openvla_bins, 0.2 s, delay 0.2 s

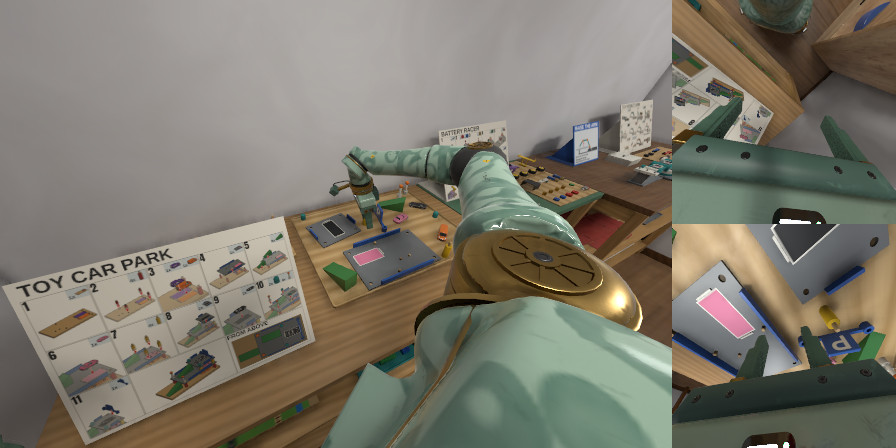R 105 -14 749, 21 74 64, -16 -62 77, 47. L -320 234 155, 1 78 62, -58 51 -63, 110. Base. Head -54 39. Camera 543, 0 -78 -62

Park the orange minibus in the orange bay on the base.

161 128 127 132 173 171 108 128 128 128 128 128 128 255 128 128 128 128 128
